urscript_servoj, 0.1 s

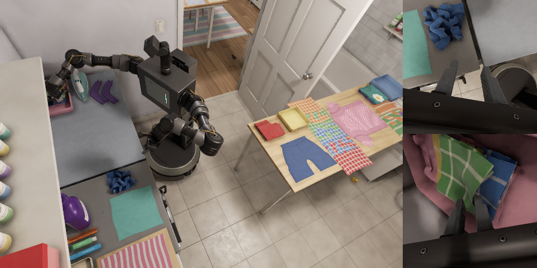R joints 105 48 -132 71 -81 -19 115, 538 -673 901, -1 -67 -74, 2 74 -67, 17. L joints 117 53 -88 134 -71 8 123, 466 219 1070, 35 -35 -87, -80 -59 -9, 38. Torso joints 679. Base. Camera 851 803 2238, -49 -29 -83, -62 78 9
servoj([1.8289, 0.8431, -2.2980, 1.2349, -1.4120, -0.3396, 2.0029]) # right
rq_move(217) # right
servoj([2.0348, 0.9229, -1.5423, 2.3334, -1.2425, 0.1442, 2.1382]) # left
rq_move(166) # left
set_torso([0.679])
set_base([0.000, 0.000, 0.0000])

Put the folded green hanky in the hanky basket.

servoj([1.8403, 0.8151, -2.2834, 1.2392, -1.4491, -0.3275, 2.0267]) # right
set_base([0.000, 0.000, -0.0001])
